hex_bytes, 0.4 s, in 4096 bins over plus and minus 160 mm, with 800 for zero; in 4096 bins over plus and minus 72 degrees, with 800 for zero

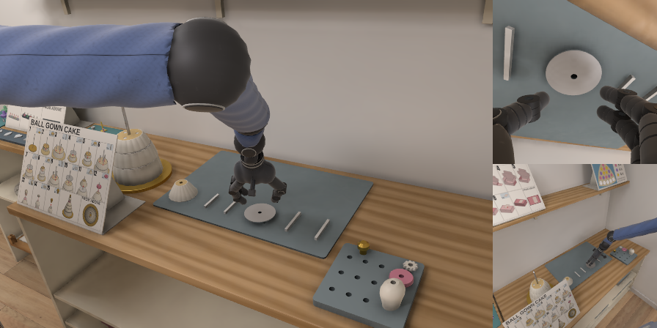R -32 713 1082, 2 90 43, -98 -6 18, 68, tips 0 -47 177, 15 44 178, -15 43 178. Base. Camera 788, -5 49 87, 100 10 0

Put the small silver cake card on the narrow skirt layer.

81C7F883F80080080066B8007AB80280085280180085B802800800800
